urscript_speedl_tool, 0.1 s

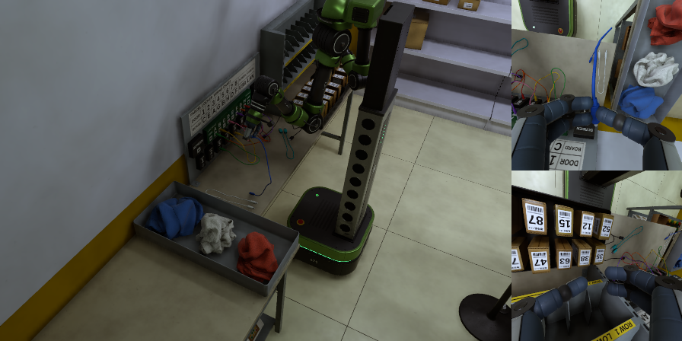R 379 1175 2217, -31 88 -35, -20 -43 -88, 22, tips 0 -20 130, 12 18 131, -12 19 130. L -15 1091 1424, -15 98 12, -45 4 -89, 3, tips 0 8 127, 12 -13 130, -12 -12 131. Base. Camera 1490, 1 67 74, 100 -1 0

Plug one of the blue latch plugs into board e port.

speedl(in_tool([0.000, 0.000, 0.000, 0.00, 0.00, 0.00]), a=5) # right
rq_move(211) # right
set_thumb([0.000, 0.000, 0.000]) # right
set_index([0.000, 0.000, 0.000]) # right
set_middle([0.000, 0.000, 0.000]) # right
speedl(in_tool([-0.056, -0.176, 0.158, 0.06, 0.43, 0.09]), a=5) # left
rq_move(255) # left
set_thumb([0.000, 0.000, 0.000]) # left
set_index([0.000, 0.000, 0.000]) # left
set_middle([0.000, 0.000, 0.000]) # left
set_base([0.000, 0.000, 0.00])
